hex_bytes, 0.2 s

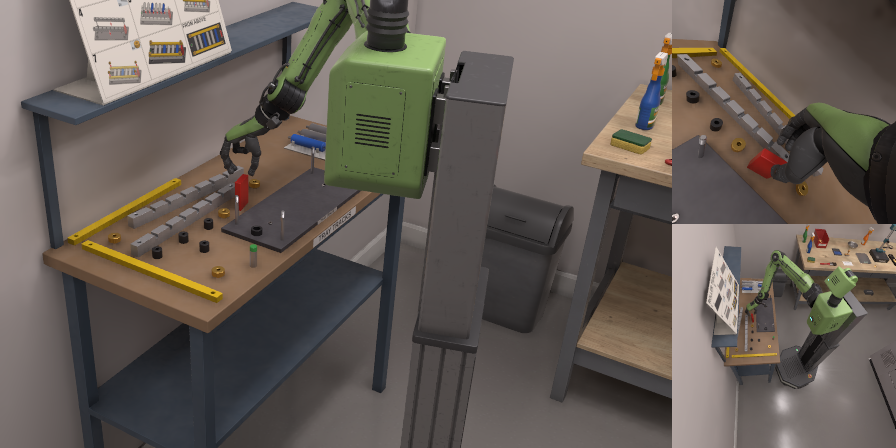R -179 868 1797, 1 100 0, -96 0 29, 32, tips 15 23 125, 24 70 126, 6 70 125, -10 40 66. Base. Camera 964, 2 49 87, 100 -5 0

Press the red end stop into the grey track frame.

8097FA868800800800ABE800800800800800800800800800800800800800800800
